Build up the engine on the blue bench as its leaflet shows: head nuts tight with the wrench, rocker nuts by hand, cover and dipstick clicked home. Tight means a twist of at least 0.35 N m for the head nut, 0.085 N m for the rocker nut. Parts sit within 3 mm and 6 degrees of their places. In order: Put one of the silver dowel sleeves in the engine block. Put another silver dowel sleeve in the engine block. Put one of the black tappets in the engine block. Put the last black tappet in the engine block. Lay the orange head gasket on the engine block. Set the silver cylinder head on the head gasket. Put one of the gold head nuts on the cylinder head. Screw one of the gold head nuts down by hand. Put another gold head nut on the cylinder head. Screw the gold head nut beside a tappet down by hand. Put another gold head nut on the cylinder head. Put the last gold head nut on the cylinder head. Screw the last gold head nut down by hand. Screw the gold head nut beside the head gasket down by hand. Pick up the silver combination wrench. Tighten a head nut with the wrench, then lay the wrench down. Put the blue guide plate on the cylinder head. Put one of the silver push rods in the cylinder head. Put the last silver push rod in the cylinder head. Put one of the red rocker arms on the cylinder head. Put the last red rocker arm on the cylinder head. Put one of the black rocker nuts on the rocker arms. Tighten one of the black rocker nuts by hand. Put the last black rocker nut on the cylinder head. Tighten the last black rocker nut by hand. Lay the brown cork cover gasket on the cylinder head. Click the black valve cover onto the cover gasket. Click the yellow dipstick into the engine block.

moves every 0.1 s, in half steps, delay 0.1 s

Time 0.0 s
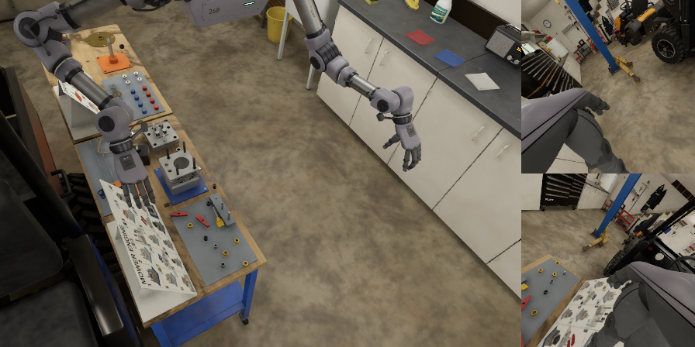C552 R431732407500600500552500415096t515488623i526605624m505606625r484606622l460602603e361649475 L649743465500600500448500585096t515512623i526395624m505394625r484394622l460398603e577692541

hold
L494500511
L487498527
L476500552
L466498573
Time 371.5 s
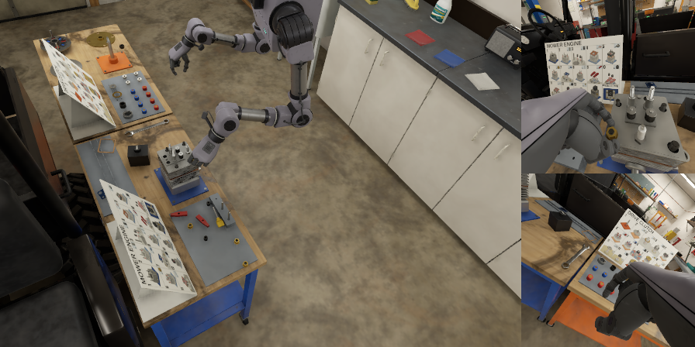C552 R425777615501600500411501454019t515522624i523571625m505543574r489540566l473537560e523745641 L460775475467591526545491589011t515472624i522436626m505457574r489460566l473463560e561745518

L510500498
L520500498
L526498497
L520498498
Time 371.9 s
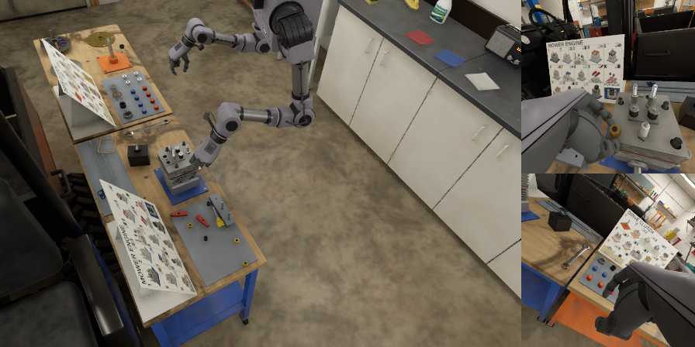C552 R425777615501600500411501454019t515522624i523571625m505543574r489540566l473537560e523745641 L463774474467591526545491589011t515472624i522434626m505457574r489460566l473463560e563744517

L509500504i500502499
L496500509
L487500507
L484500503
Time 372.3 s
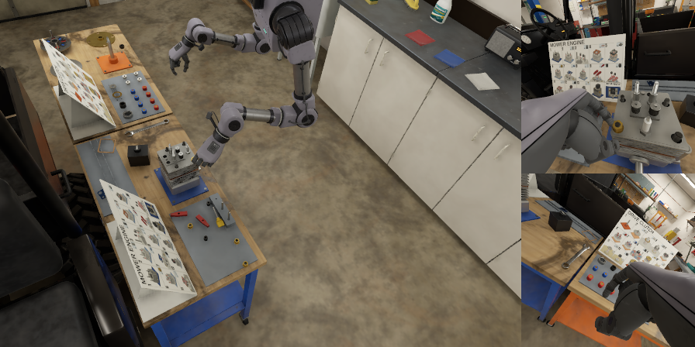C552 R426777614501600500411501454019t515522624i523571625m505543574r489540566l473537560e523745641 L464774475467591526544491589011t515472624i522434626m505457574r489460566l473463560e566744517

L483500506
L484502510
L486502511i500503500
L488502513i500505499
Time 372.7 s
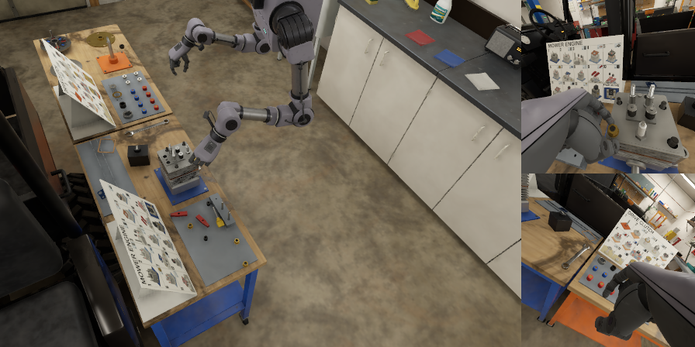C552 R425777614501600500411501454019t515522624i523571625m505543574r489540566l473537560e523745641 L461774476467591526545491589012t515472624i522432626m505457574r489460566l473463560e562745519

L493500516
L497500515i500505499
L494500511
L489502504
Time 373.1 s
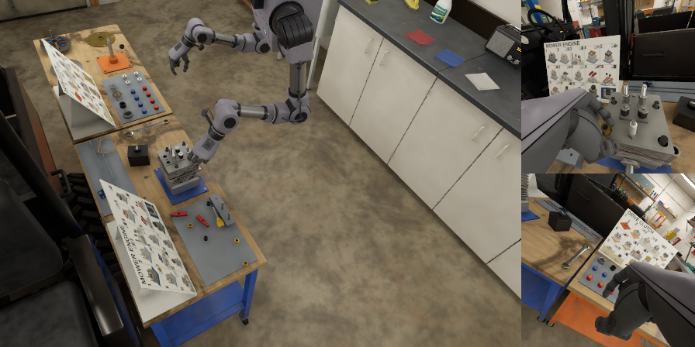C552 R425777615501600500411501454019t515522624i523571625m505543574r489540566l473537560e523745641 L460774479467591526545491589011t515472624i522435626m505457574r489460566l473463560e559745523

L479502490
L476500474i500499500
L486498472i500498500
L502498479
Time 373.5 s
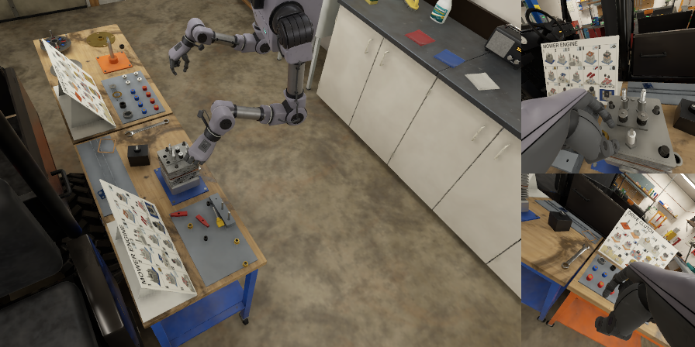C552 R425777615501600500411501454019t515522624i523571625m505543574r489540566l473537560e523745641 L456775476467591526545491589010t515472624i522437625m505457574r489460566l473463560e556746521

L512500489
L515502495
L514502497
L515500495t498498500i500499501
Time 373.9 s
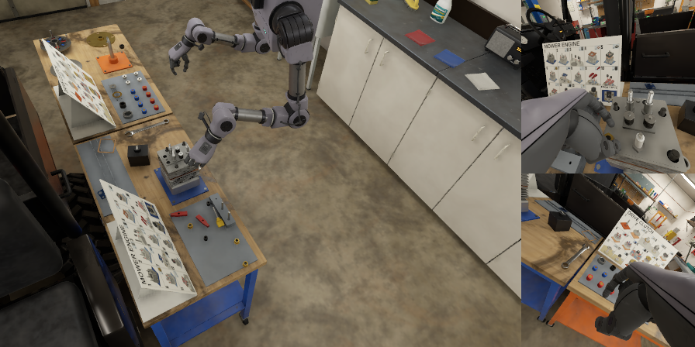C552 R425777615501600500411501454019t515522624i523571625m505543574r489540566l473537560e523745641 L458775474467590526545490589012t516474625i522436625m505457574r489460566l473463560e558745517

L510498492
L508500488t499497500
L505500487
L505500487t499495499
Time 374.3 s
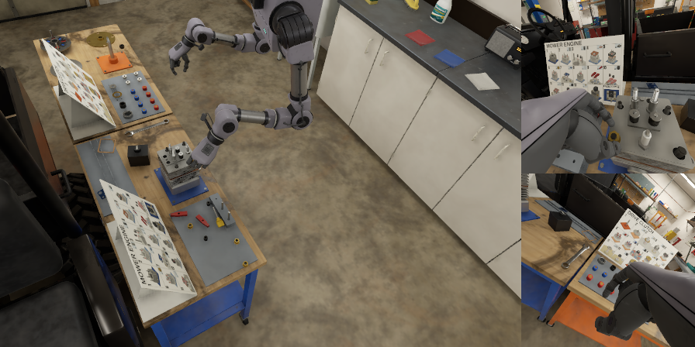C552 R425777615501600500411501454019t515522624i523571625m505543574r489540566l473537560e523745641 L460775472467590526545490589014t515475625i522435626m505457574r489460566l473463560e561745515

L510498488t499493499
L514498491t500492498
L522498506t501492498
L523500524t501497499
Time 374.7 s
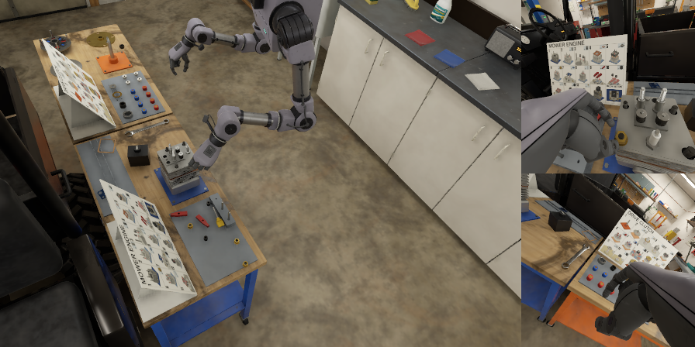C552 R425777614501600500411501454019t515522624i523571625m505543574r489540566l473537560e523745641 L462775470467591526545491589009t514470624i522435626m505457574r489460566l473463560e564744511

L513502530t501502501
L498502521
L488500509t500503501
L486500503i500502499
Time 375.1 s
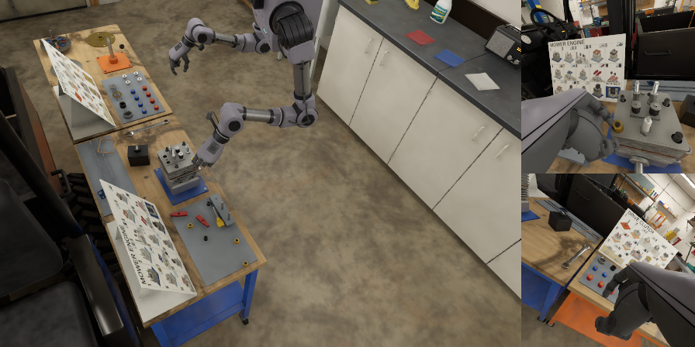C552 R425777614501600500411501454019t515522624i523571625m505543574r489540566l473537560e523745641 L464775475467591526545491589010t515471625i522434626m505457574r489460566l473463560e566744517

L485500505
L483502508i500503499
L486502511i500504499
L488500513
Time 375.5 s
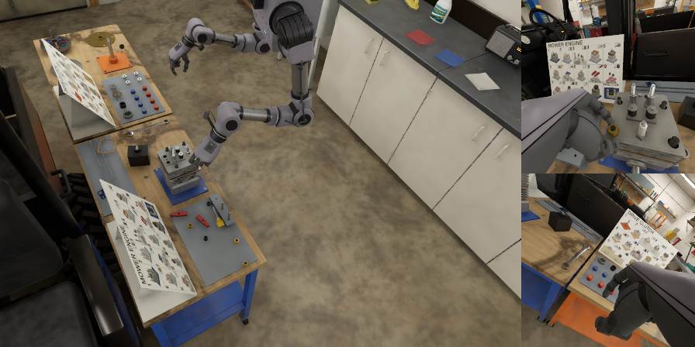C552 R425777614501600500411501454019t515522624i523571625m505543574r489540566l473537560e523745641 L461775475467591526544491589012t515472625i522433626m505457574r489460566l473463560e562745519

L493500514
L495502515i499505499
L494502511
L489502506i500504499
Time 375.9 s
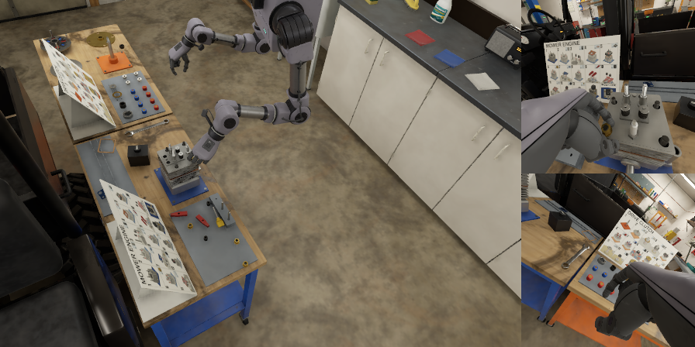C552 R425777615501600500411501454019t515522624i523571625m505543574r489540566l473537560e523745641 L460775478467591526545491589011t515472625i522435625m505457574r489460566l473463560e560745523

L481500490
L476498474i500499500
L486498472
L502500481i500497501
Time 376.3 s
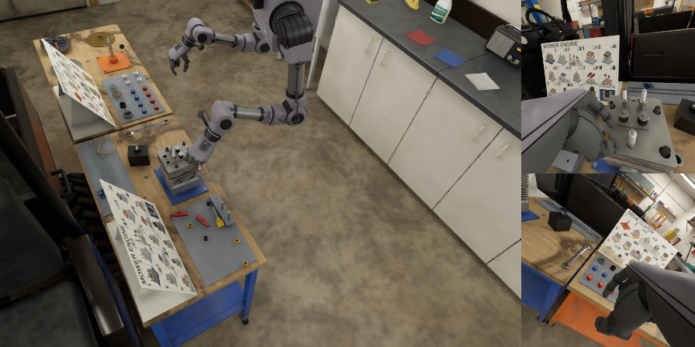C552 R425777615501600500411501454019t515522624i523571625m505543574r489540566l473537560e523745641 L456775475467591526545491589009t515472625i522438625m505457574r489460566l473463560e556746521

L512500491
L514500497
L513500495
L513500493t499498499
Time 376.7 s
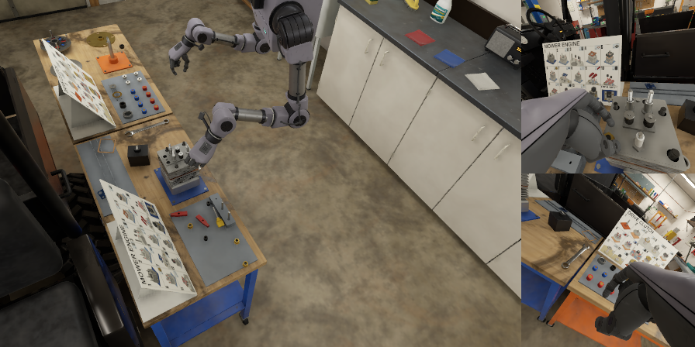C552 R425777615501600500411501454019t515522624i523571625m505543574r489540566l473537560e523745641 L458775474467590526545490589012t516473625i522435626m505457574r489460566l473463560e558745517

L510500492
L508500490t499497499
L505500487t499496499
L505500485t499495499
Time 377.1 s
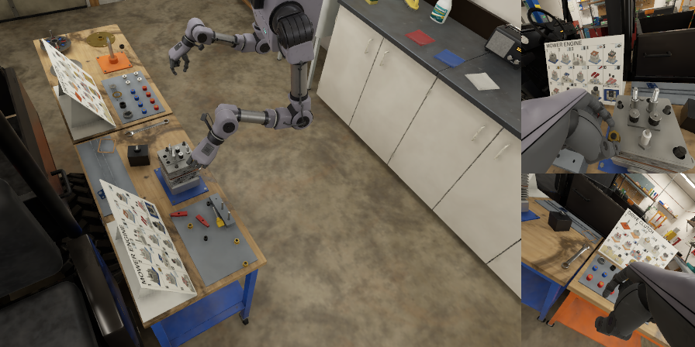C552 R425777615501600500411501454019t515522624i523571625m505543574r489540566l473537560e523745641 L460775472467591526545490589014t515475625i522435626m505457574r489460566l473463560e561745515

L507498486t500494499
L512498491t500492499
L520498508
L524500526t501495499
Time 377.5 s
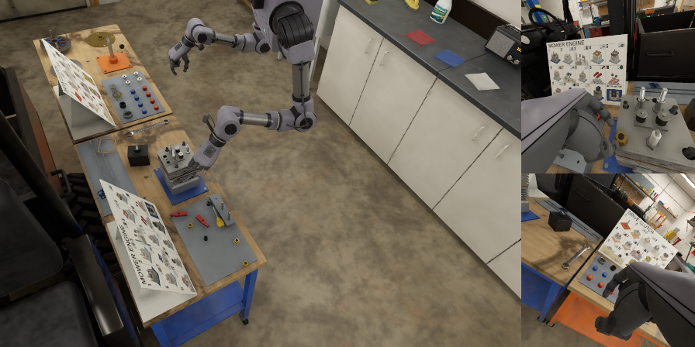C552 R425777614501600500411501454019t515522624i523571625m505543574r489540566l473537560e523745641 L462775470467591526545491589009t514471624i522435626m505457574r489460566l473463560e564744511

L515500530t501501500
L500500520t501503500
L487500507
L484500503
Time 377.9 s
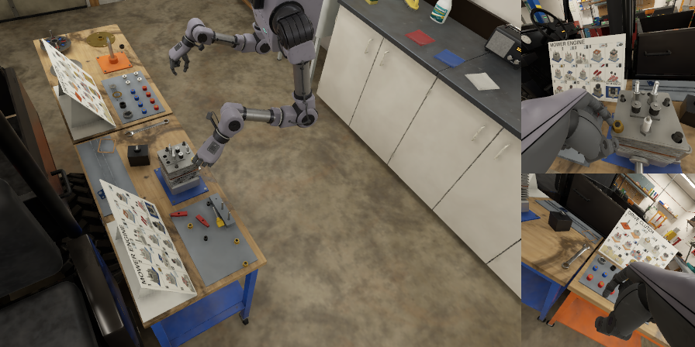C552 R425777614501600500411501454019t515522624i523571625m505543574r489540566l473537560e523745641 L464775475467591526545491589010t515470624i522433626m505457574r489460566l473463560e566744517

L483500506i500503499
L485502507
L486502511
L488500513i500504499
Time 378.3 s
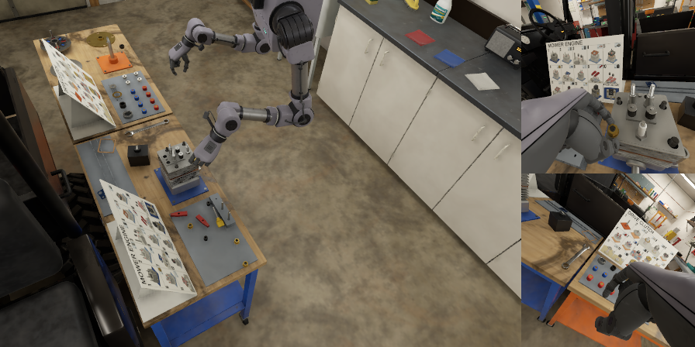C552 R425777614501600500411501454019t515522624i523571625m505543574r489540566l473537560e523745641 L461775475467591526545491589011t515471624i522433626m505457574r489460566l473463560e562745519

L493500516i500505499
L497502515
L494502511i500504500
L490500508
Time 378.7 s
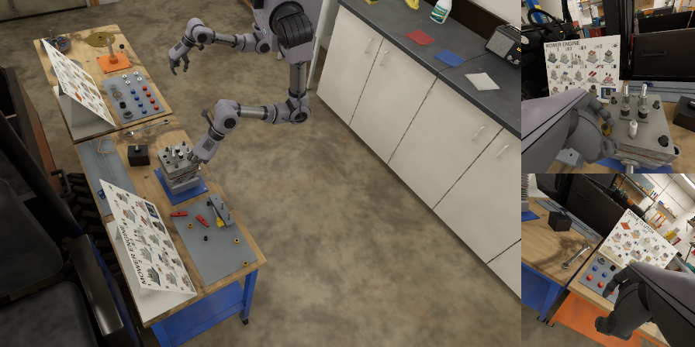C552 R425777615501600500411501454019t515522624i523571625m505543574r489540566l473537560e523745641 L460775478467591526545491589010t515471624i522435625m505457574r489460566l473463560e559745523

L491500504
Li500499500
Li500497500
hold
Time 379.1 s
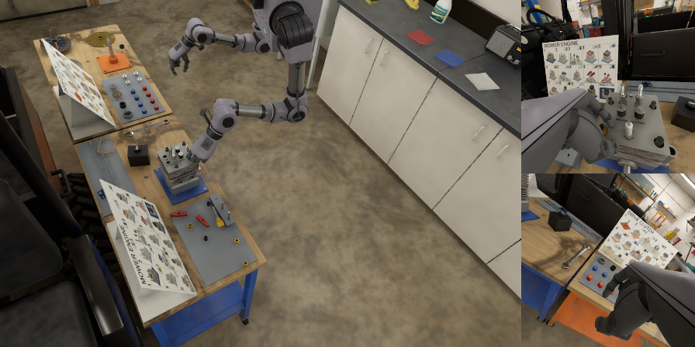C552 R425777615501600500411501454019t515522624i523571625m505543574r489540566l473537560e523745641 L458775479467591526545491589009t515471624i522438625m505457574r489460566l473463560e557746525

L498500498
L489500486
L482500473
L487500470
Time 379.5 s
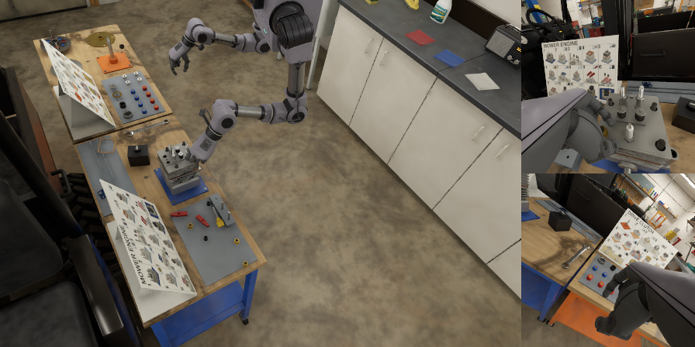C552 R425777615501600500411501454019t515522624i523571625m505543574r489540566l473537560e523745641 L457775478467591526545491589010t515471624i522436625m505457574r489460566l473463560e557746524

L502500479
L512500491
L514500497
L513500495t498500500
